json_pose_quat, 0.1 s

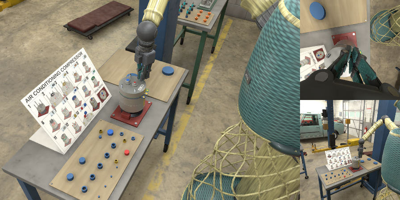R 581 -220 207, 1 1 -100, -68 73 0, 6. Camera 567 762 991, -2 -72 -69, -100 -4 7
{"arm": {"position": [0.581, -0.220, 0.207], "rotation": [0.007, -0.367, 0.930, 0.002], "gripper": 0.006}}

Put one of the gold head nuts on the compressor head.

{"arm": {"position": [0.581, -0.221, 0.197], "gripper": 0.000}}
